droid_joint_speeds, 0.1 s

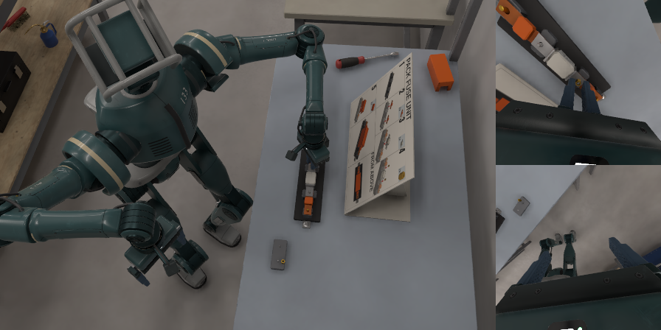R joints -17 129 39 106 -50 93 -143, 373 -297 333, 0 0 -100, 0 -100 0, 110. L joints 73 57 -78 114 -100 91 120, 414 241 64, 0 0 -100, -90 43 0, 14. Torso joints 405. Base. Camera 829 -428 1392, -37 35 -86, 78 62 -8

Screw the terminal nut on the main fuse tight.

[0.00, 0.01, 0.00, 0.00, 0.00, 0.00, 0.00, 0.00, -0.12, -0.01, 0.06, -0.01, -0.07, -0.02, 1.30, 0.87, -0.001, 0.000, 0.000, 0.00]
